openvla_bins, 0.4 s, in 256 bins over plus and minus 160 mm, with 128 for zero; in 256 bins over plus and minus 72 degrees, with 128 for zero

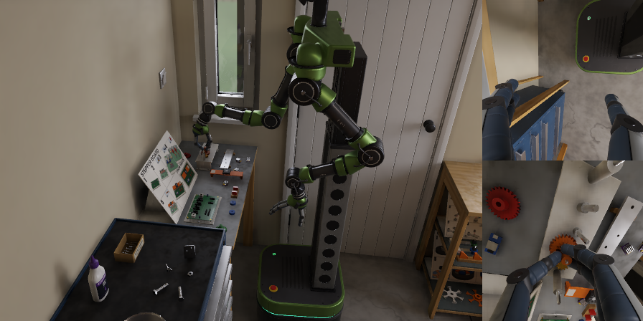R -207 -71 2408, 12 87 47, 96 -22 17, 0, tips 0 -9 144, 12 6 145, -12 11 146. L 211 265 2008, -37 71 59, 91 42 7, 126, tips 0 75 145, 12 -74 147, -12 -74 147. Base. Camera 2083, 0 -85 -52

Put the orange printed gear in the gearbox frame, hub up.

128 129 128 128 128 128 0 128 122 130 128 128 128 128 137 131 128 128 128 128 128 128 255 128 128 128 128 128 128 128 128 128 128 128 128
